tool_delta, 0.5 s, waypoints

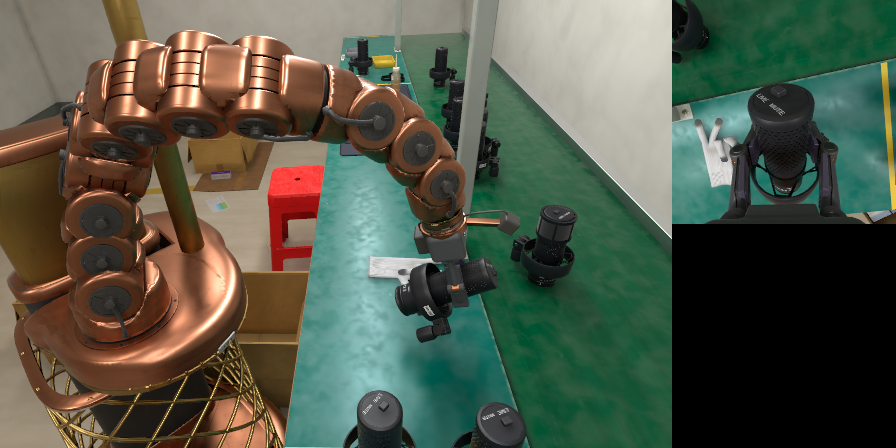R 180 509 552, 28 96 0, -20 6 -98, 52. Camera 1387, -3 56 83, 100 5 0

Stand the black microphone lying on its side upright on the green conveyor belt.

R571495515513538485489
